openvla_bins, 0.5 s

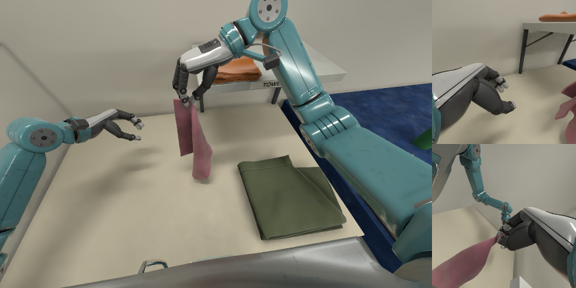R -63 -104 367, -34 66 67, -89 1 -45, 0, tips 14 44 123, 22 56 125, 4 50 123. L -259 -43 510, 64 35 68, 15 81 -56, 36, tips 15 -21 124, 21 -72 125, 4 -72 125. Base. Head -8 52. Camera 569, 0 -61 -79

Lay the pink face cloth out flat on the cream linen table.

128 128 128 128 128 128 0 128 128 128 128 128 128 128 128 128 150 152 125 133 139 82 95 128 128 128 128 128 128 128 128 128 128 128 128 128 128
